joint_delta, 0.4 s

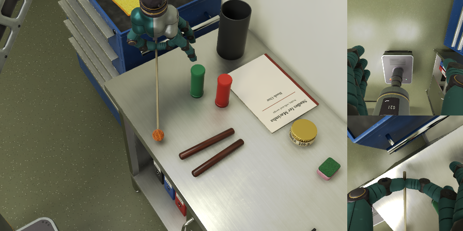R joints 51 28 -25 101 26 28 29, 311 -851 449, 16 -10 -98, -52 -86 0, 0, tips 0 -14 208, 37 125 231, 0 10 210, -37 125 232. L joints -34 48 -9 80 -13 62 124, 699 -127 653, 0 0 -100, 0 -100 0, 202, tips 0 120 232, 37 -117 234, 0 -117 234, -37 -117 234. Torso joints 230. Camera -630 -329 1605, 48 -30 -83, -54 -84 -1

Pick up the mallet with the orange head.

R463441493577464433469500t500513492i500500500m500480487r500499500 L501499500501500499499500
